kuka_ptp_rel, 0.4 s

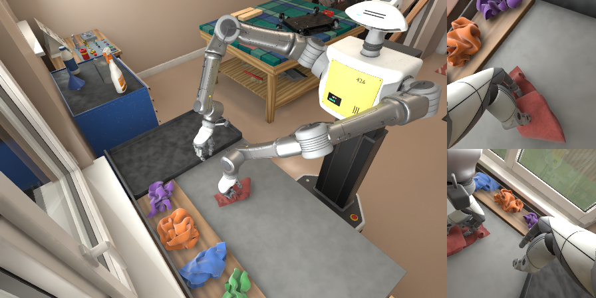R joints 105 60 -141 94 -130 7 -92, 641 -326 141, -2 9 -100, 98 18 0, 17, tips 15 28 134, 16 73 135, 7 48 81, -11 44 72. L joints 89 0 -112 59 99 -51 63, 617 -146 32, -49 12 -86, -84 20 51, 27, tips 14 -20 134, 17 -79 135, 7 -47 79, -11 -44 71. Torso joints 777. Base. Camera 1027 449 1061, -37 -59 -72, -81 59 -7

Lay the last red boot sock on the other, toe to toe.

R: GRIP(16.9)
L: PTP_REL {A1 -0.13, A2 -0.23, A3 0.27, A4 -0.76, A5 0.18, A6 -0.32, A7 -0.58}
L: GRIP(23.7)
L: SET_thumb({thumb_x 0.2, thumb_y -3.0, thumb_z 0.1})
L: SET_index({index_x 0.8, index_y 1.0, index_z -0.4})
